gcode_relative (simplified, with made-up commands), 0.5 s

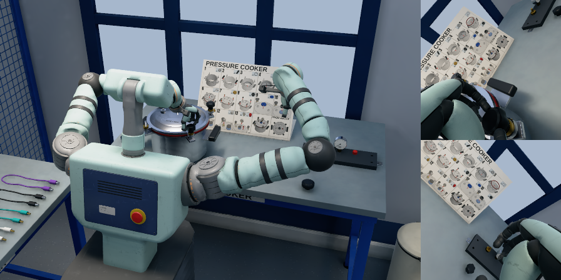R 473 -377 1142, 0 0 -100, 100 -5 0, 28, tips 13 11 90, 13 67 91, 5 36 62. L 470 -34 1031, 0 0 -100, -94 34 0, 18, tips 15 -17 91, 14 -60 92, 6 -37 56. Base. Camera -988 -570 1924, 81 26 -52, 30 -96 -1

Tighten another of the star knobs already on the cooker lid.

T1 G91 G1 X-0.6 Y-0.4 Z0.1 A0.0 B0.0 C0.0 S27.7
T2 G91 G1 X-1.3 Y-0.7 Z-0.3 A0.0 B0.2 C-59.2 S2.5
T2 M100 (thumb) -1.5 0.5 0.1
T2 M100 (middle) 0.0 -1.1 -3.3
